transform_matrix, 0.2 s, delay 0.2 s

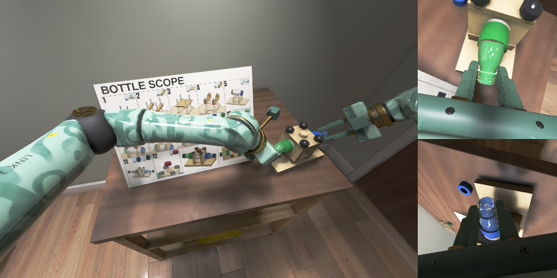R 610 -373 833, 21 59 -78, -78 -38 -50, 25. L 523 -174 831, 32 -62 -72, -89 -46 -1, 27. Base. Head 3 48. Camera 214 3 1222, 67 4 -74, 5 -100 0
right matrix: 0.592 -0.779 0.208 0.610 -0.708 -0.380 0.595 -0.373 -0.384 -0.499 -0.777 0.833; gripper: 0.025
left matrix: 0.321 -0.890 0.324 0.523 -0.639 -0.455 -0.620 -0.174 0.699 -0.008 -0.715 0.831; gripper: 0.027
base: 0.000 0.000 0.000
head: 0.052 0.833

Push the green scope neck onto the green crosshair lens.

right matrix: 0.595 -0.780 0.194 0.612 -0.694 -0.377 0.613 -0.371 -0.405 -0.500 -0.766 0.833
left matrix: 0.308 -0.893 0.328 0.520 -0.627 -0.450 -0.637 -0.173 0.716 -0.009 -0.698 0.834
